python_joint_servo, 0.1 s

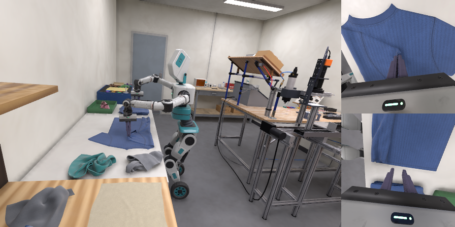R joints 110 13 -108 76 -68 83 -38, 510 -48 960, 0 -1 -100, 99 12 0, 30. L joints 81 61 -82 71 87 -92 -73, 502 467 867, -6 -1 -100, 99 12 -6, 3. Torso joints 330. Base. Camera 287 1750 1455, -8 -95 -29, -99 5 9
right.servo_j([1.912, 0.227, -1.881, 1.331, -1.191, 1.445, -0.664])
right.gripper.move(0.030)
left.servo_j([1.422, 1.061, -1.433, 1.239, 1.522, -1.608, -1.276])
left.gripper.move(0.003)
torso.move(0.330)
base.move(0.000, 0.000, 0.000)

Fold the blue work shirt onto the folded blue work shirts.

right.servo_j([1.912, 0.227, -1.881, 1.330, -1.190, 1.446, -0.665])
left.servo_j([1.405, 1.005, -1.439, 1.143, 1.516, -1.600, -1.316])
left.gripper.move(0.001)
